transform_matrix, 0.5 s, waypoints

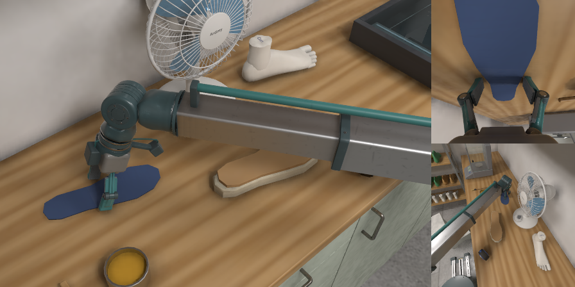R 726 -775 12, 36 -9 -93, 26 97 0, 76. Base. Camera 921 -168 811, -43 -51 -74, -77 64 1
matrix: -0.895 0.257 0.365 0.726 0.238 0.967 -0.095 -0.775 -0.377 0.002 -0.926 0.012; gripper: 0.076
base: 0.000 0.000 0.000

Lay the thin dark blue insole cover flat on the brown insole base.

matrix: -0.895 0.251 0.370 0.714 0.232 0.968 -0.094 -0.768 -0.382 0.002 -0.924 0.104; gripper: 0.071
base: -0.001 0.000 0.000
